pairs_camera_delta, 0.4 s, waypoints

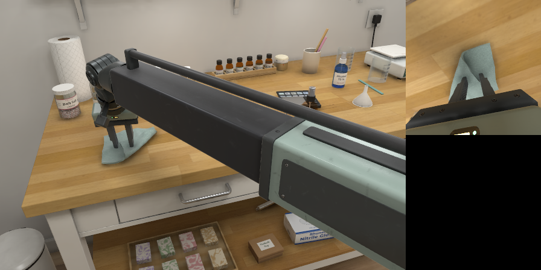R -231 21 925, -2 65 76, -99 8 -10, 33. Camera 1407, -4 -86 -51

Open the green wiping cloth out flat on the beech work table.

position x=+7 y=+0 z=+1 rotation rx=-0.2 ry=-0.5 rz=+1.3 grip=-33
